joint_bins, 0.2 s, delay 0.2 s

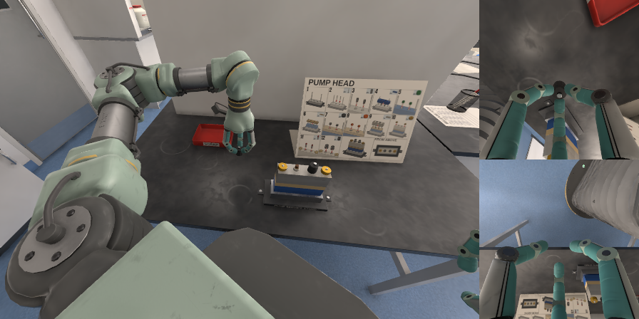R joints 94 45 -59 133 -121 145 126, 326 -204 1032, 0 0 -100, 0 100 0, 41, tips 0 -29 146, 24 14 146, -24 14 146. L joints 97 60 -88 114 -123 118 47, 437 310 938, 0 -1 -100, 85 53 -1, 18, tips 0 18 147, 14 -10 147, -13 -7 146. Torso joints 295. Base. Head 37 46. Camera 90 49 1331, 56 42 -72, 60 -80 0

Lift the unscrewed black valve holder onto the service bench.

128 128 128 128 128 128 128 73 128 128 128 128 128 128 128 128 128 118 128 123 128 127 113 101 5 128 128 128 128 128 128 128 128 128 128 128 128 128 128 128
